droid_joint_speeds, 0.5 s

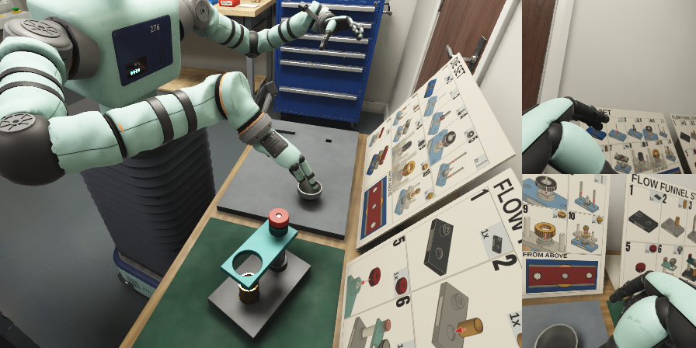R joints 76 56 -64 110 67 -85 138, 587 -115 116, 20 44 -88, 88 -47 -3, 52, tips 13 -5 105, 13 83 105, 5 36 62. L joints 17 57 15 109 119 -49 30, 520 300 251, 25 -89 -39, -90 -7 -42, 81, tips 13 10 103, 18 -89 104, 3 -89 105. Torso joints 207. Camera 741 -554 492, -37 68 -63, 88 47 -1

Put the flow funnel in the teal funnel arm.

[-0.18, -0.11, 0.00, -0.07, -0.37, 0.34, -0.14, 0.35, 0.000, 0.000, 0.000, 0.000, 0.000, 0.000, 0.000, 0.000, 0.000, 0.00, 0.00, 0.00, 0.00, 0.00, 0.00, 0.00, 0.00, 0.000, 0.000, 0.000, 0.000, 0.000, 0.000, 0.000, 0.000, 0.000, 0.000]
